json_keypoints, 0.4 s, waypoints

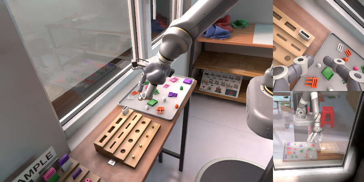R 554 146 130, 52 1 -86, 46 -85 27, 19, tips 0 -22 176, 30 124 157, 0 20 178, -30 124 157. Camera 271 692 552, 40 -72 -56, -90 -44 -8
{"arm": {"points": [491.4, 145.3, 232.7, 544.7, 163.0, 124.8, 562.6, 129.8, 135.3], "thumb": [0.0, -22.3, 176.1], "index": [30.3, 124.4, 156.9], "middle": [0.0, 20.1, 177.9], "ring": [-30.3, 124.4, 156.9]}}

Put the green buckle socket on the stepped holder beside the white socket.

{"arm": {"points": [509.4, 135.2, 240.9, 538.3, 144.2, 123.0, 563.1, 114.4, 133.7], "thumb": [0.0, -22.9, 176.1], "index": [30.3, 125.1, 156.4], "middle": [0.0, 19.9, 177.9], "ring": [-30.3, 125.1, 156.4]}}
